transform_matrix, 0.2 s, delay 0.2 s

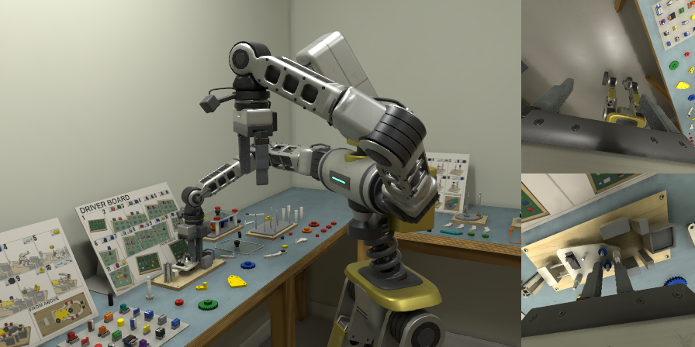R 428 -439 56, 0 1 -100, -80 -61 0, 20. L 402 236 462, 0 0 -100, 0 -100 0, 110. Base. Camera 631 1094 629, -27 -94 -19, -96 28 -2
right matrix: 0.605 -0.796 0.000 0.428 -0.796 -0.605 0.005 -0.439 -0.004 -0.004 -1.000 0.056; gripper: 0.020
left matrix: 1.000 0.001 0.001 0.402 0.001 -1.000 -0.001 0.236 0.001 0.001 -1.000 0.462; gripper: 0.110
base: 0.000 0.000 0.000

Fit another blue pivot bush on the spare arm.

right matrix: 0.605 -0.796 0.005 0.428 -0.796 -0.605 0.005 -0.440 -0.001 -0.007 -1.000 0.061; gripper: 0.027
left matrix: 1.000 0.001 0.001 0.402 0.001 -1.000 0.000 0.236 0.001 0.000 -1.000 0.462
